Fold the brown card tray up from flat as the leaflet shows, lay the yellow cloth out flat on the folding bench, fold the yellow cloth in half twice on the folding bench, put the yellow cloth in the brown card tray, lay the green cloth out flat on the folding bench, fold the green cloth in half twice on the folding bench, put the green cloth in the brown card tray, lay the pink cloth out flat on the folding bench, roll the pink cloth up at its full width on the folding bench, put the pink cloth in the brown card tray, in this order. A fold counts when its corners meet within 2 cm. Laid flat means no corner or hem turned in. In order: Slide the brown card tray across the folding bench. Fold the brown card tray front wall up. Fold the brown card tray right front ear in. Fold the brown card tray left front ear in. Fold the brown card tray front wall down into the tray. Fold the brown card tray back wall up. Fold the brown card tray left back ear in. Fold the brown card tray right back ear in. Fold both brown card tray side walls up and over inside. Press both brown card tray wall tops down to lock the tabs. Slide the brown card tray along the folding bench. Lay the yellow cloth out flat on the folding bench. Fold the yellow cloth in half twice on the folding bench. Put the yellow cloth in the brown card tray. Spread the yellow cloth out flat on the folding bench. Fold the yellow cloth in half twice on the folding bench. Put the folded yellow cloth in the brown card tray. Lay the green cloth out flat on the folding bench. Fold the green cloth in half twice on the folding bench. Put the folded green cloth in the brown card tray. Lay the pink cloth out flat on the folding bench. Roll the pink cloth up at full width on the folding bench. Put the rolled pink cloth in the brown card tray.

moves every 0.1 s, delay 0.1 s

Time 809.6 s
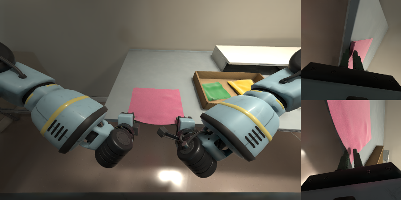C549 R532608312505560580504420560008e586531295 L480608315505565576504424565006e417529296 E500549

R500502498 L500502499
R500502499 L500502498
hold
hold
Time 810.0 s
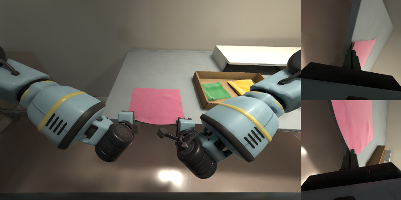C549 R532609311505562579504421561002e586532295 L480608315505569572504428569002e416528295 E500549

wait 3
R500499498499500500500 L499501497e501497500
R500498496498500500500 L499500494
R500498496498500500500 L500500493
R500498497497500500500 L500500494
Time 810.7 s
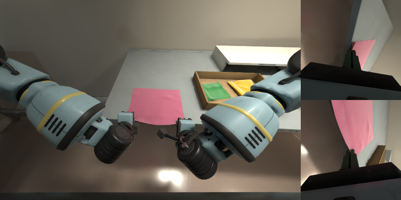C549 R532609310505563578504422563002e587532295 L480608314505569572504428569002e416528295 E500549

R501498496495500500500 L499499494498500500500
R501497495494500500500 L499497493497500501500
R500497495494500500500 L499497493
R500497496493500501500 L499497495497500500500
